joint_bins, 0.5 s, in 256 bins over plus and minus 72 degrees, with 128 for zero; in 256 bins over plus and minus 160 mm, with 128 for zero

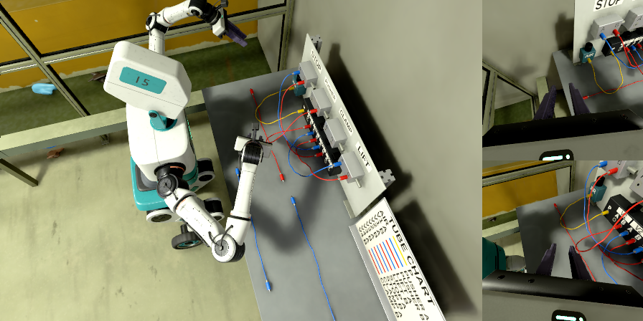R joints 111 63 -83 123 -62 63 4, 396 -89 1012, 21 65 -73, 88 -45 -14, 33. L joints 138 78 -94 114 -83 88 29, 462 358 1098, 66 -10 -75, -15 -99 0, 33. Torso joints 230. Base. Camera 226 -708 2109, 8 44 -90, 97 -24 -3

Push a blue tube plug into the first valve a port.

110 164 132 138 148 142 59 73 128 128 128 128 128 128 128 66 128 128 128 128
